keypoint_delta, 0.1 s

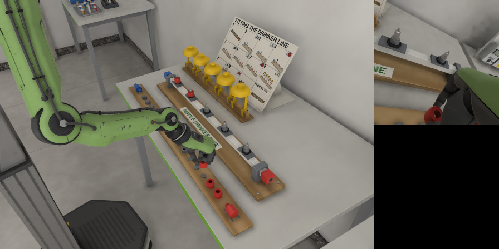R 5 710 675, 0 100 0, 100 0 2, 11, tips 15 29 124, 16 65 125, 7 45 63, -11 42 56. Base. Camera 786, -4 63 77, 100 7 0

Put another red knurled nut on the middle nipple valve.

R498468526510500500489500500t501513496i502486496m500500500r500500500 B500500500
